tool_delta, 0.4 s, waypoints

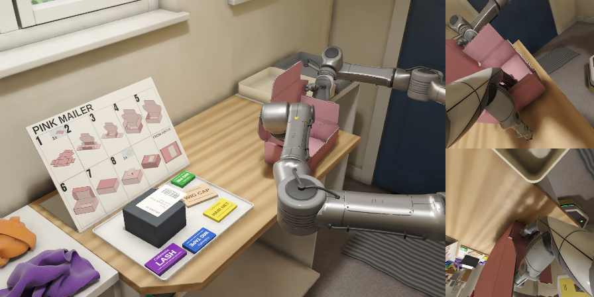R 295 678 1403, -56 -3 -83, 14 98 -14, 100, tips 9 -6 133, 25 108 136, 7 113 134, -11 113 131. L 208 771 1162, -7 100 -1, -58 -5 -81, 100, tips 9 7 134, 25 -109 135, 6 -110 135, -11 -109 132. Base. Camera 1591, 0 52 85, 100 0 0

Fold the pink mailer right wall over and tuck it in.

R466509498502499480504t499496500i500504499m500500501 L502500511495501501502t500500500i500500500m500495501r500500500 B500500500
